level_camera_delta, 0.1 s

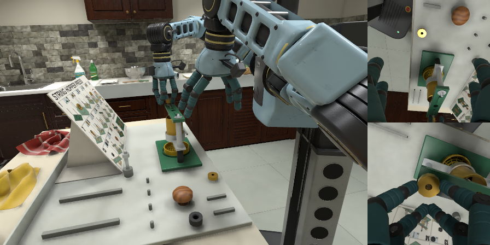R -76 180 751, 0 100 0, 52 0 -85, 23, tips 18 -19 131, 19 20 131, -19 4 131, -19 -6 131. L 58 135 493, -10 97 23, -93 -1 -36, 112, tips 18 66 131, 19 -66 131, -19 -67 131, -19 66 131. Base. Camera 377, -1 34 94, 100 4 0

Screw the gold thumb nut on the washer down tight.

R498500504500525500485t500511496i502480493m500481489r500520489 L500500500t500500500i500500500m500500500r500500500 B500500500
